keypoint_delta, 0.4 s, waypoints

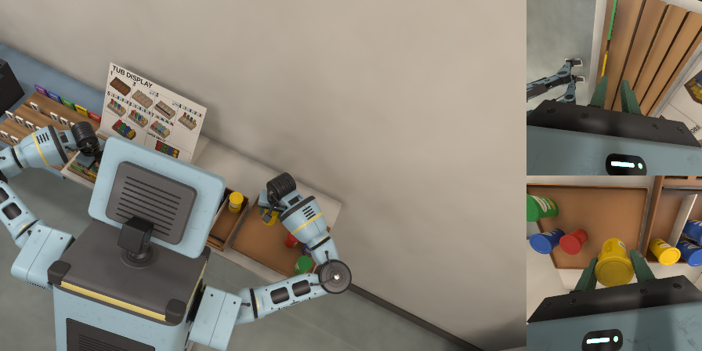R 216 1302 580, 0 100 0, -98 0 19, 54. L -427 1396 773, 0 100 1, 43 -1 90, 24. Base. Camera 2335, 13 86 49, 99 -14 0

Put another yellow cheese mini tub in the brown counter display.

R467488507483501549514500452 L500500500500501500500501500 B500500500
